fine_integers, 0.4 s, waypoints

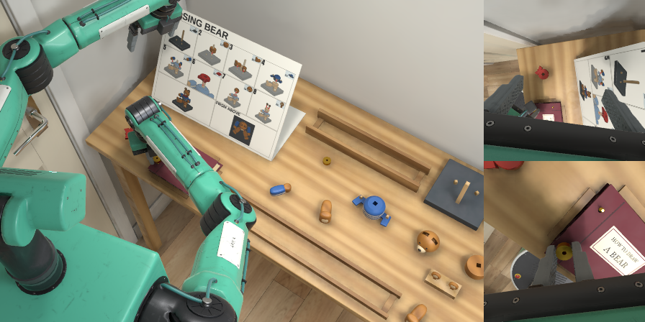R 581 159 40, 0 0 -100, 62 -78 0, 22. L 779 230 287, -6 33 -94, 85 -48 -23, 110. Base. Camera -145 -461 1522, 46 23 -86, 38 -92 -4
58135,15856,3959,29629,10372,-51,2167,77909,22983,28712,-24494,-13738,-1578,10996,0,0,0

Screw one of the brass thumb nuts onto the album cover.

57969,15951,3641,29631,10368,-30,0,77905,22989,28738,-24487,-13736,-1588,10996,2,8,0
